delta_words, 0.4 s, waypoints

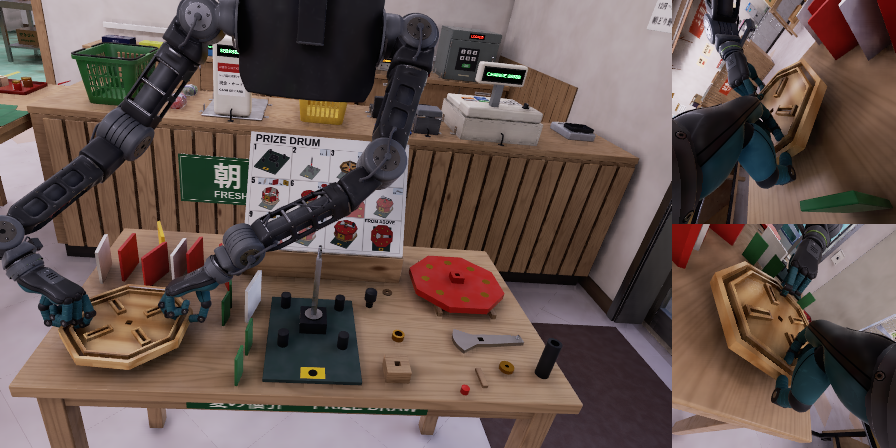R -474 682 716, 9 96 -25, 99 -12 -10, 9, tips 18 29 107, 19 63 108, 6 44 67, -10 40 59. L -262 681 765, -9 96 -26, 99 12 7, 10, tips 17 -28 107, 18 -62 108, 6 -43 69, -10 -40 61. Base. Camera 1516, 5 47 88, 99 -10 0

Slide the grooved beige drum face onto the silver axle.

R right 9 up 84 away 1 tipaway 0 close 9t500514493i502485492m500500496r500501498 L right 9 up 84 away 2 tipaway 0 close 10t502486492i503516491m500500496r500499496 B500500500
